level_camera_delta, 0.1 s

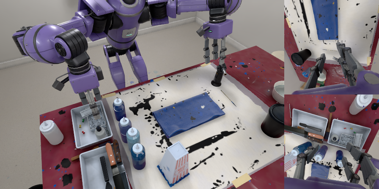R -195 503 424, 4 99 -9, -40 10 91, 87. L 323 486 682, 17 96 -22, -50 27 82, 44. Camera 708, -2 72 69, 100 3 0

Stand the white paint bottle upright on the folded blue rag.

R451500496503500502500 L501488527500500500500
